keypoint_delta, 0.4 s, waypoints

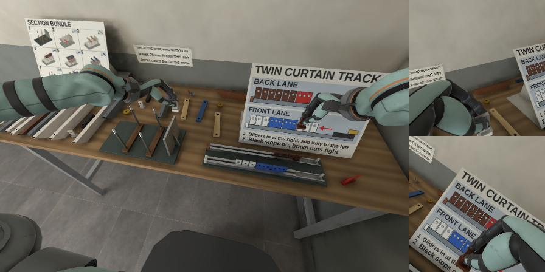R 269 325 312, -23 97 10, 22 -5 98, 0, tips 12 33 104, 17 45 106, 3 46 105. L -104 326 395, 64 76 -6, -22 10 -97, 0, tips 13 -33 104, 18 -45 105, 3 -45 105. Base. Head 12 46. Camera 548, -2 78 62, 100 2 0

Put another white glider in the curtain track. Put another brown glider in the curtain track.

R498500501500500495501499504t502509497i499490496m500498499 L498501501500499495502498504t501490497i499506498m500503499 B497479500 E501500
